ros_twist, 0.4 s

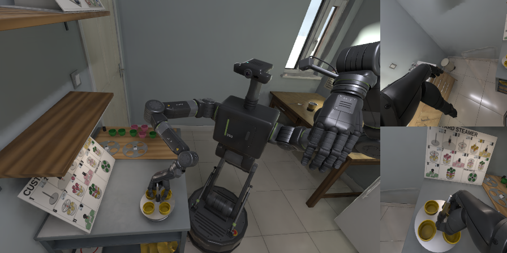R 527 -164 90, 38 15 -91, 36 -93 0, 21, tips 15 21 124, 15 72 125, 6 43 74, -10 40 66, -21 39 59. L 421 245 528, 0 0 -100, -100 0 0, 96, tips 15 12 123, 21 -106 124, 4 -106 125, -13 -107 122, -28 -104 102. Base. Camera 863 160 783, -72 -42 -56, -55 83 9

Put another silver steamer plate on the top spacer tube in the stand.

right_twist: {linear: {x: -0.122, y: -0.092, z: 0.037}, angular: {x: 0.00, y: 0.00, z: 0.12}}
right_gripper: {position: 0.022}
right_thumb: {thumb_x: 0.000, thumb_y: 0.000, thumb_z: 0.000}
right_index: {index_x: 0.000, index_y: 0.000, index_z: 0.000}
right_middle: {middle_x: 0.000, middle_y: 0.000, middle_z: 0.000}
right_ring: {ring_x: 0.000, ring_y: 0.000, ring_z: 0.000}
right_little: {little_x: 0.000, little_y: 0.000, little_z: 0.000}
left_twist: {linear: {x: 0.001, y: 0.001, z: 0.000}, angular: {x: 0.00, y: 0.00, z: 0.00}}
left_gripper: {position: 0.096}
left_thumb: {thumb_x: 0.000, thumb_y: 0.000, thumb_z: 0.000}
left_index: {index_x: 0.000, index_y: 0.000, index_z: 0.000}
left_middle: {middle_x: 0.000, middle_y: 0.000, middle_z: 0.000}
left_ring: {ring_x: 0.000, ring_y: 0.000, ring_z: 0.000}
left_little: {little_x: 0.000, little_y: 0.000, little_z: 0.000}
cmd_vel: {linear: {x: 0.000, y: 0.000}, angular: {z: 0.000}}
